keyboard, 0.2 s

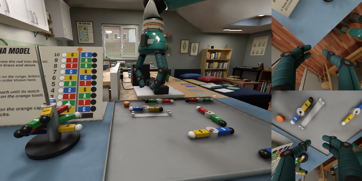R 40 75 362, -7 99 -12, 76 -3 -65, 30, tips 0 -24 146, 12 23 147, -12 23 147. L -449 -74 100, 0 100 -1, 75 0 -66, 30, tips 0 24 145, 12 -23 147, -12 -23 147. Base. Head -24 15. Camera 218, 0 26 97, 100 0 0

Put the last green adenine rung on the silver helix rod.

R> d36 f3 w29 q19 x1
